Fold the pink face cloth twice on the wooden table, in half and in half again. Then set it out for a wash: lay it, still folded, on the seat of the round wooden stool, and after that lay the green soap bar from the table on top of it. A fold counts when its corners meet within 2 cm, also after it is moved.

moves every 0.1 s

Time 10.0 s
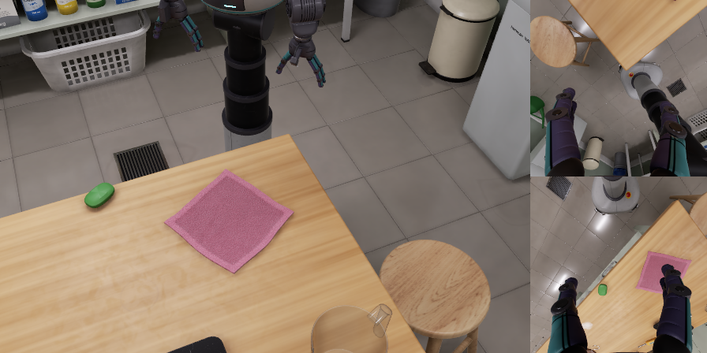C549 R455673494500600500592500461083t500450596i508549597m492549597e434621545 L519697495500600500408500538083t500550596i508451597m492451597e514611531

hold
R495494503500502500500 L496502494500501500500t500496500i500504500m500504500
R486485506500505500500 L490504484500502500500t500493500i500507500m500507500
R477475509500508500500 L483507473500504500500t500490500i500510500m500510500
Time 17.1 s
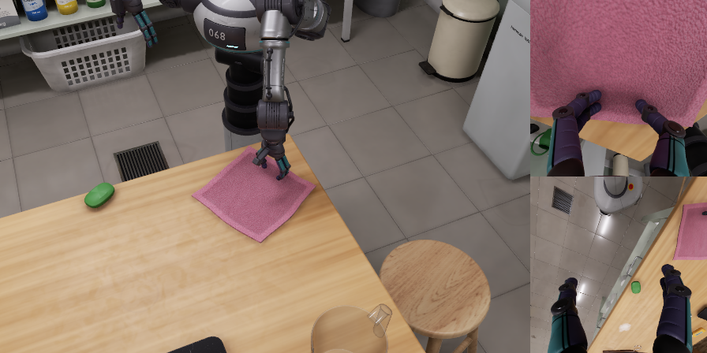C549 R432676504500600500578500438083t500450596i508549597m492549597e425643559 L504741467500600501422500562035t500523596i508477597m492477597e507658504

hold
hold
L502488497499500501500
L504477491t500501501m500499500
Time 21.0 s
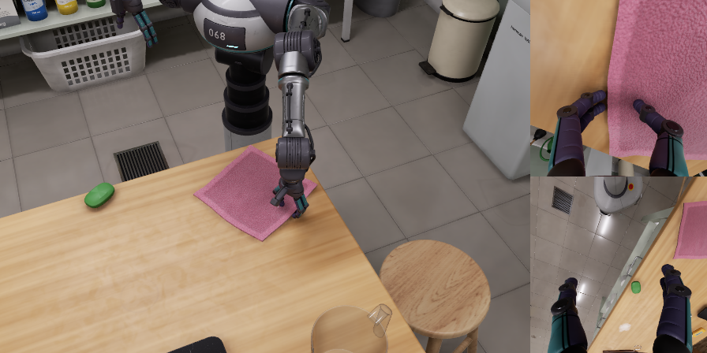C549 R432676504500600500578500438083t500450596i508549597m492549597e425643559 L513742439499600500422499562028t500521596i508482597m492482597e516678491

Li500505500m500505500
Lt500496500i500505500m500505500
Lt500496500i500505500m500505500
Lt500496500i500505500m500505500
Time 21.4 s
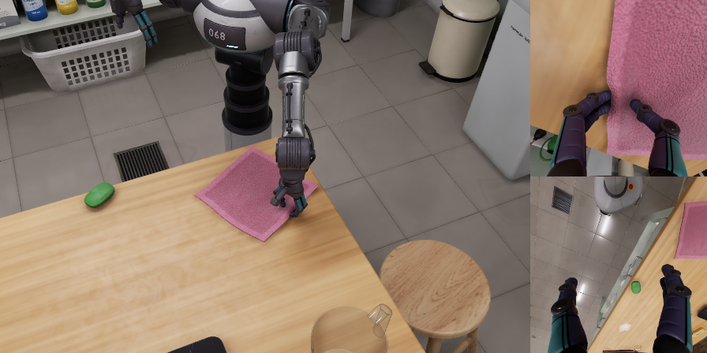C549 R432676504500600500578500438083t500450596i508549597m492549597e425643559 L513742439499600500422499562019t500517596i508487597m492487597e516678491

Lt500496500i500505500m500505500
Lt500496500i500505500m500505500
Lt500496500i500506500m500505500
Lt500496500i500506500m500506500
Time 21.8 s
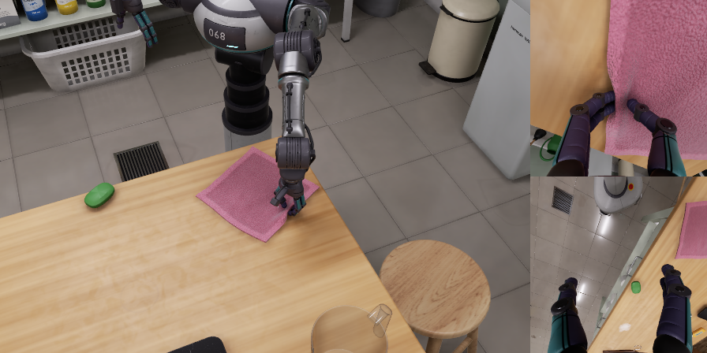C549 R432676504500600500578500438083t500450596i508549597m492549597e425643559 L513742439499600500422500562010t500514596i508493597m492493597e516678491

Lt500496500i500506500m500506500
Lt500495500i500506499m500506499
Li500506499m500506499
Lt500499500i500506500m500506500
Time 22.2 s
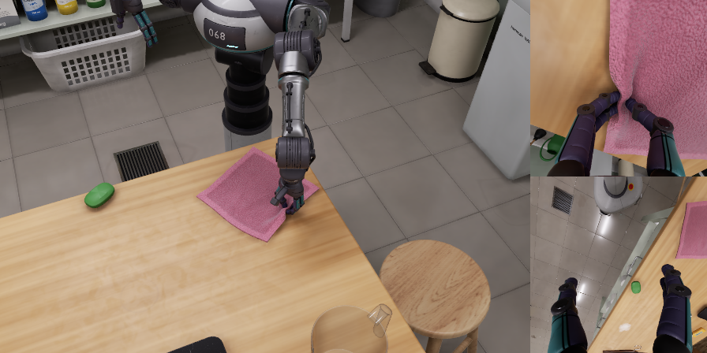C549 R432676504500600500578500438083t500450596i508549597m492549597e425643559 L513742439499600500422500562004t500513597i508498598m492498597e516678491

Lt500495498i500504498m500503498
Lt500490496i500507496m500507496
Lt500485494i500510494m500510494
hold
Lm500509496
Lt500487495
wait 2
L499497501495500494500
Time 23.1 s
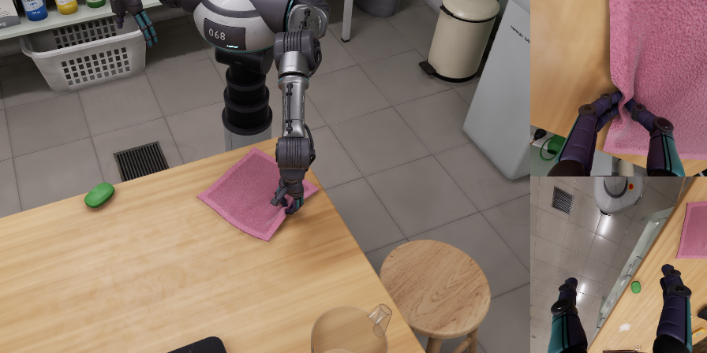C549 R432676504500600500578500438083t500450596i508549597m492549597e425643559 L513742439499600500422500562001t500512596i508499597m492499597e516678491

L496492503490500486500
L493488506485500480500
L491486508482500477500
L489484510480500475500
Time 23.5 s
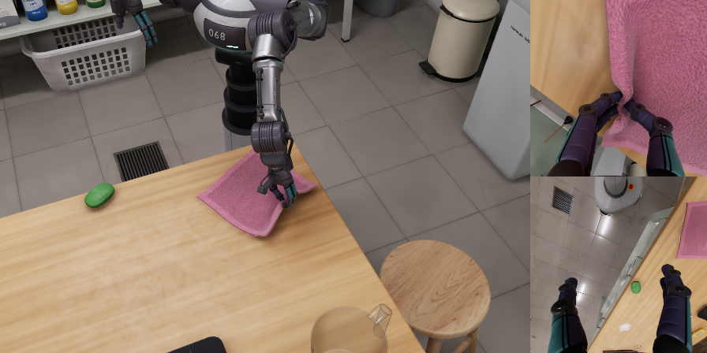C549 R432676504500600500578500438083t500450596i508549597m492549597e425643558 L511737441526594479426533559001t500511596i508499597m492499597e501671499

L487485511480500475500e454500533
L487488512483500477500e471499525
L487491512485500480500e487496514
L486493512484500480500e495496507
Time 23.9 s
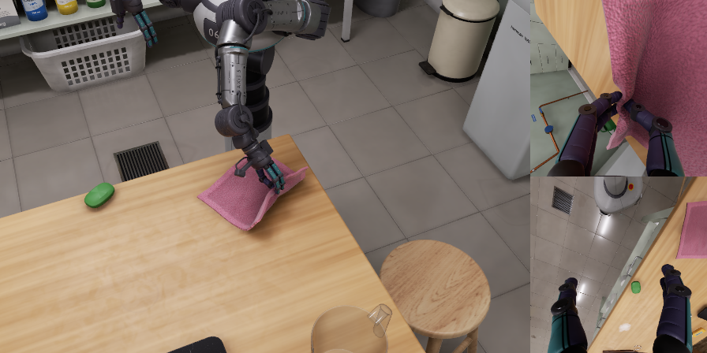C549 R432676504500600500578500438083t500450596i508549597m492549597e425643559 L506732446555572457444570545001t500511596i508498597m492499597e487669510

L483493513482500477500e496502503
L480493514481500477500e495509500
L478494515483501481500e495512498
L477497517487501486500e495512499
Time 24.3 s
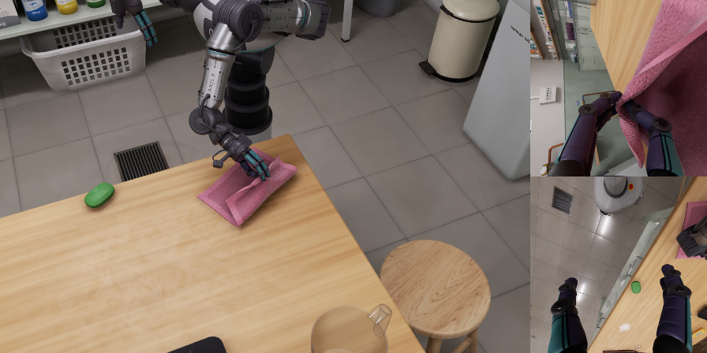C549 R432676504500600500578500438083t500450596i508549597m492549597e424643559 L497729452572538442471592524001t500510596i508498597m492499598e485672510

L476500519493500492500e496510499
L475504520497500496500e497509499
L475509520e496513497
L477513519499499499500e496517497
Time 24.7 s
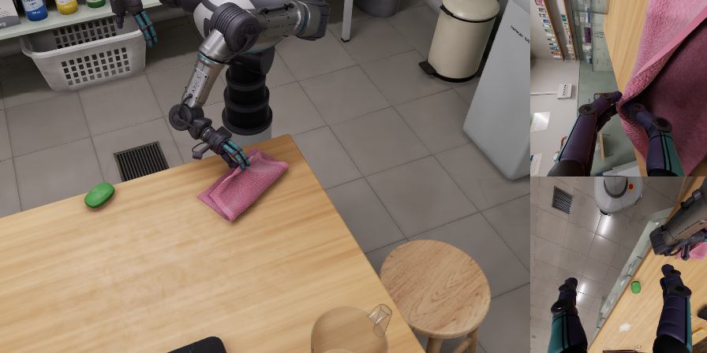C549 R432676504500600500578500438083t500450596i508549597m492549597e425643559 L486730461575528440478596518001t500510596i508498597m492498598e483677510

L482515515499499498500e496521496
L488514510499500498500t500490496i500509495m500509495e497519497
L494508505t500495498i500501498m500501498e499510498
Lt500503500i500491499m500491499
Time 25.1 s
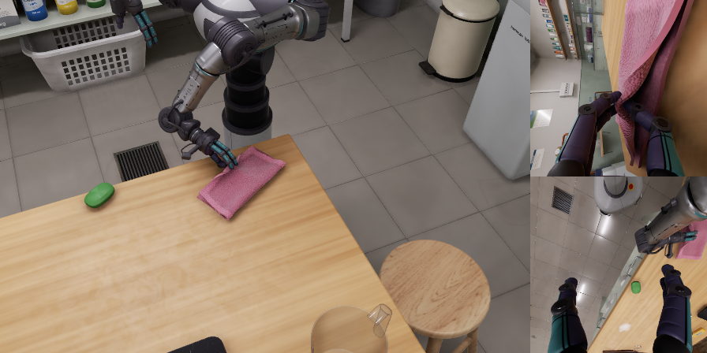C549 R432676504500600500578500438083t500450596i508549597m492549597e425643558 L481736465576526440480597516001t500510596i508498597m492498597e482684508

Lt500507500i500486499m500486499
Lt500508500i500486499m500486499
Lt500505500i500491500m500491500
Li500496500m500496500
